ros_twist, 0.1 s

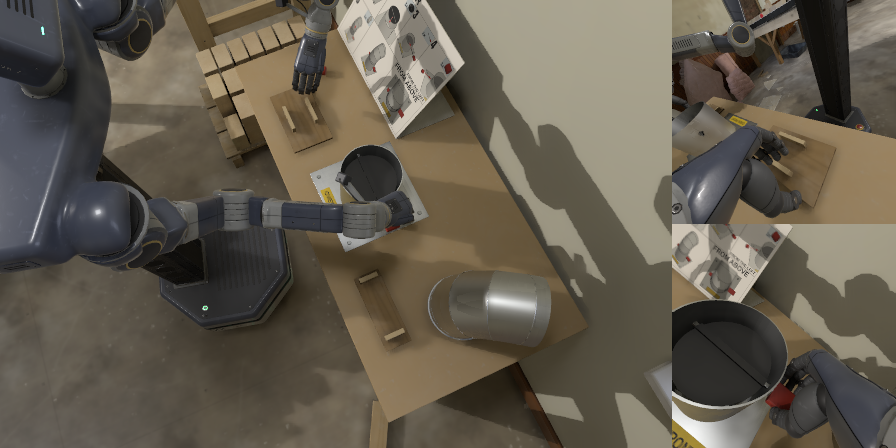R 571 -141 895, -5 7 -100, 93 37 -2, 31, tips 15 23 124, 22 70 125, 4 68 125, -13 65 121, -27 66 109. L 422 302 870, -16 6 -98, 38 92 0, 52, tips 15 -13 125, 21 -80 126, 4 -80 125, -13 -80 122, -27 -82 109. Base. Camera 402 -482 1967, 3 30 -95, 98 -18 -2

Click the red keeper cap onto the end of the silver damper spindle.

right_twist: {linear: {x: -0.044, y: -0.057, z: -0.001}, angular: {x: 0.00, y: 0.00, z: 0.00}}
right_gripper: {position: 0.016}
right_thumb: {thumb_x: 0.000, thumb_y: 0.000, thumb_z: 0.000}
right_index: {index_x: 0.000, index_y: 0.000, index_z: 0.000}
right_middle: {middle_x: 0.000, middle_y: 0.000, middle_z: 0.000}
right_ring: {ring_x: 0.000, ring_y: 0.000, ring_z: 0.000}
right_little: {little_x: 0.000, little_y: 0.000, little_z: 0.000}
left_twist: {linear: {x: 0.000, y: 0.000, z: 0.000}, angular: {x: 0.00, y: 0.00, z: 0.00}}
left_gripper: {position: 0.052}
left_thumb: {thumb_x: 0.000, thumb_y: 0.000, thumb_z: 0.000}
left_index: {index_x: 0.000, index_y: 0.000, index_z: 0.000}
left_middle: {middle_x: 0.000, middle_y: 0.000, middle_z: 0.000}
left_ring: {ring_x: 0.000, ring_y: 0.000, ring_z: 0.000}
left_little: {little_x: 0.000, little_y: 0.000, little_z: 0.000}
cmd_vel: {linear: {x: 0.044, y: 0.050}, angular: {z: 0.00}}
